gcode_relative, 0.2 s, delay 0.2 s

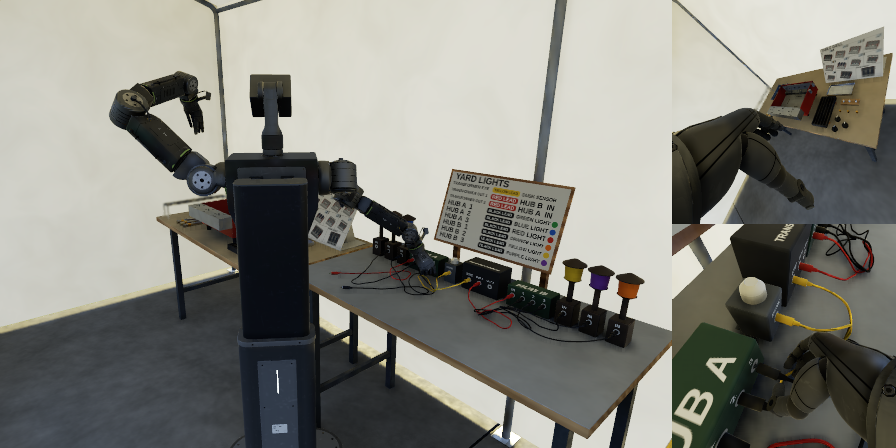R 382 -601 857, 57 -20 -79, -77 -47 -43, 13, tips 14 21 90, 14 57 92, 5 37 62, -8 34 55, -18 33 50. L 480 305 1427, 0 0 -100, -100 0 0, 81, tips 13 10 103, 18 -89 104, 3 -90 105, -11 -90 102, -24 -88 86. Base. Camera -1325 -78 1570, 96 -8 -28, -8 -100 0

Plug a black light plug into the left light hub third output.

T1 G91 G1 X0.0 Y0.0 Z0.0 A0.0 B0.0 C0.0 S5.9
